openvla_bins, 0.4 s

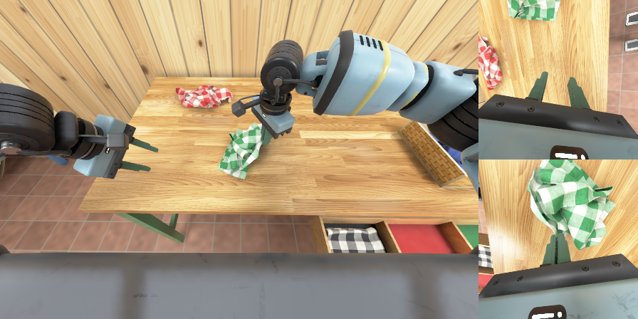R 78 -60 472, -1 52 85, -48 -75 46, 2. L -229 -3 399, 30 22 93, -33 94 -11, 40. Base. Head 0 55. Camera 1250, 0 -57 -82

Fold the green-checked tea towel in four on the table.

133 88 89 150 142 154 0 140 118 126 131 136 84 99 128 128 128 128 128
